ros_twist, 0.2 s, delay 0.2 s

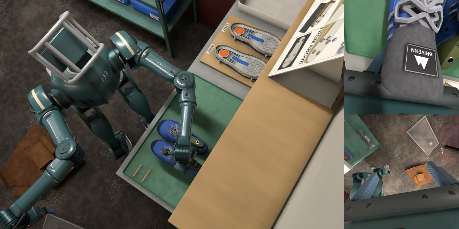R 430 -497 236, 0 0 -100, 0 -100 0, 110. L 590 129 125, 2 0 -100, -39 92 0, 62. Base. Camera 864 58 1515, -34 10 -93, 58 80 -12

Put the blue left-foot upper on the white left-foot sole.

right_twist: {linear: {x: 0.000, y: 0.000, z: 0.000}, angular: {x: 0.00, y: 0.00, z: 0.00}}
right_gripper: {position: 0.110}
left_twist: {linear: {x: -0.116, y: 0.186, z: 0.093}, angular: {x: -0.05, y: 0.01, z: 1.03}}
left_gripper: {position: 0.053}
cmd_vel: {linear: {x: 0.000, y: 0.000}, angular: {z: 0.00}}
